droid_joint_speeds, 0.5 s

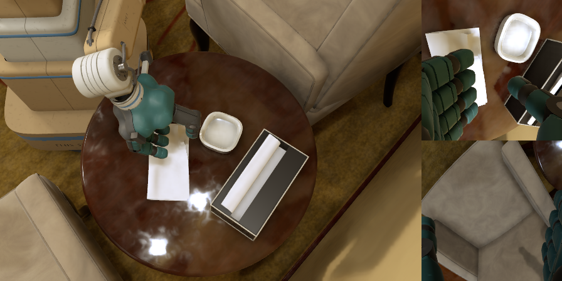R joints 80 -3 37 13 -110 -65, 678 1 981, 0 0 -100, 0 100 0, 156, tips 0 -96 181, 43 93 184, 14 93 184, -14 93 184, -43 93 184. L joints 11 13 96 -10 -103 -95, 461 401 695, 4 38 -92, 7 92 38, 45, tips 0 37 181, 43 -34 183, 14 -34 183, -14 -34 183, -43 -34 183. Torso joints 478. Camera 805 474 1552, -35 1 -94, 3 100 -1

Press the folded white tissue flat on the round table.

[0.00, 0.00, 0.00, 0.00, 0.00, 0.00, 0.00, 0.000, 0.000, 0.000, 0.000, 0.000, 0.000, 0.000, 0.000, 0.000, 0.000, 0.000, 0.000, 0.000, 0.000, 0.000, 0.11, -0.11, 0.13, 0.22, -0.24, 0.06, 0.71, 0.000, 0.000, 0.000, 0.000, 0.000, 0.000, 0.000, 0.000, 0.000, 0.000, 0.000, 0.000, 0.000, 0.000, 0.000, 0.000]
